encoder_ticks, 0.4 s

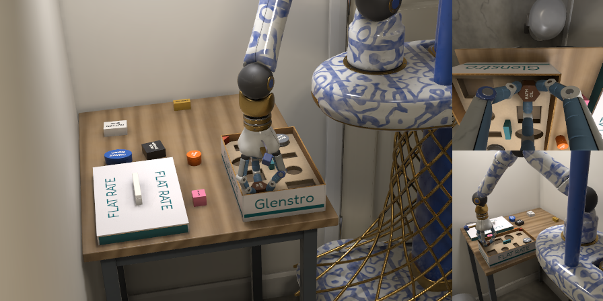R joints -30 47 13 98 -14 36 81, 431 316 66, -1 2 -100, 86 -51 -2, 29, tips 0 -20 147, 21 12 146, -20 12 146. Torso joints 594. Base. Camera 716 1692 959, -13 -86 -50, -98 18 -5
1703,2587,2194,3162,1888,2461,2970,29,0,-20,147,21,12,146,-20,12,146,594,0,0,2048

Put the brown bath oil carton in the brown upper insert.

1704,2587,2194,3162,1888,2460,2970,40,0,-25,147,25,14,146,-26,15,146,594,0,0,2048
